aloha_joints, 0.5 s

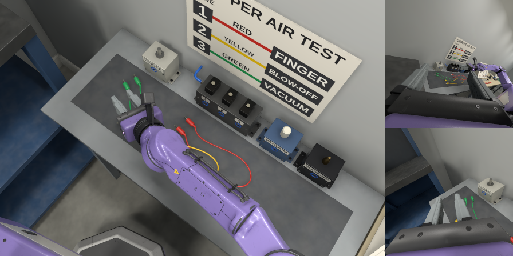R joints 120 47 67 124 55 17 56, 496 33 223, 47 81 -36, 82 -55 -15, 30. L joints 170 6 -77 114 146 -160 138, 322 458 366, 72 -69 -7, -64 -71 30, 94. Torso joints 721. Camera 206 -293 1010, 34 16 -93, 42 -91 0
[2.971, 0.106, -1.342, 1.995, 2.540, -2.785, 2.413, 1.00, 2.101, 0.812, 1.162, 2.158, 0.967, 0.293, 0.970, 0.32, 0.721]

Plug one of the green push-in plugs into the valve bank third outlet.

[2.972, 0.107, -1.341, 1.994, 2.539, -2.785, 2.414, 1.00, 1.869, 0.512, 1.109, 1.839, 0.788, 0.326, 0.955, 0.32, 0.721]
